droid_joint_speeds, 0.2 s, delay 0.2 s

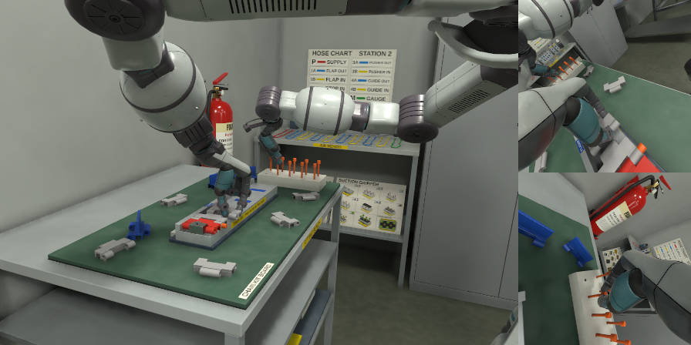R joints 62 24 -53 76 8 -98 50, 815 -250 105, -19 -38 -90, 89 -45 0, 0, tips 22 45 153, 24 73 155, 8 54 92. L joints 101 46 -122 98 123 -34 -63, 610 141 69, 1 2 -100, -2 100 2, 12, tips 21 -34 153, 23 -79 155, 9 -54 82. Torso joints 552. Base. Camera -131 793 424, 68 -69 -25, -71 -71 2

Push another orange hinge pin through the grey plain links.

[0.09, 0.02, 0.03, 0.12, 0.04, -0.16, -0.06, 1.00, 0.000, 0.000, 0.000, 0.000, 0.000, 0.000, 0.000, -0.001, -0.013, 0.08, -0.21, 0.03, 0.08, -0.87, -0.46, 0.94, 0.87, -0.001, -0.005, 0.000, 0.001, -0.005, 0.000, 0.000, 0.000, 0.010, -0.001, 0.000, 0.000, 0.00]
